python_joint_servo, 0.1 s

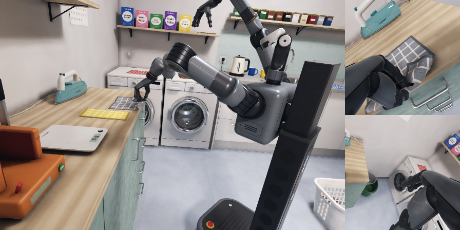R joints 141 42 -84 35 -79 103 -155, 534 -53 1361, 0 0 -100, 100 0 0, 96, tips 17 -13 122, 29 106 124, 6 107 125, -18 107 121. L joints 118 71 -118 105 84 -69 101, 640 274 928, -5 -12 -99, -69 -72 12, 0, tips 16 -40 122, 24 -56 124, 6 -57 124, -13 -52 121. Torso joints 503. Camera -252 971 1282, 63 -68 -36, -71 -70 9
right.servo_j([2.468, 0.732, -1.465, 0.616, -1.374, 1.805, -2.707])
right.gripper.move(0.096)
right.move_thumb(0.017, -0.013, 0.122)
right.move_index(0.029, 0.106, 0.124)
right.move_middle(0.006, 0.107, 0.125)
right.move_ring(-0.018, 0.107, 0.121)
left.servo_j([2.053, 1.244, -2.067, 1.828, 1.473, -1.201, 1.769])
left.gripper.move(0.000)
left.move_thumb(0.016, -0.040, 0.122)
left.move_index(0.024, -0.056, 0.124)
left.move_middle(0.006, -0.057, 0.124)
left.move_ring(-0.013, -0.052, 0.121)
torso.move(0.503)

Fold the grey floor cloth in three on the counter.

right.servo_j([2.467, 0.731, -1.465, 0.615, -1.374, 1.805, -2.707])
left.servo_j([2.050, 1.246, -2.077, 1.857, 1.434, -1.197, 1.806])
left.move_thumb(0.018, -0.049, 0.119)
left.move_index(0.024, -0.050, 0.121)
left.move_middle(0.006, -0.054, 0.123)
